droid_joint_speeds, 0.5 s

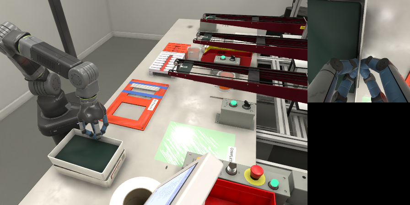R joints 27 23 62 96 151 -72 126, 477 159 87, 10 -8 -99, -8 99 -8, 0, tips 0 -7 145, 9 3 144, 1 9 145, -8 -1 145. Camera 1113 150 684, -73 29 -61, 41 91 -6

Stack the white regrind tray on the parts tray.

[0.00, 0.01, -0.01, 0.00, 0.00, 0.00, 0.01, 0.96, 0.000, -0.062, 0.041, 0.078, 0.003, 0.059, 0.004, 0.081, 0.063, -0.082, -0.001, 0.066]
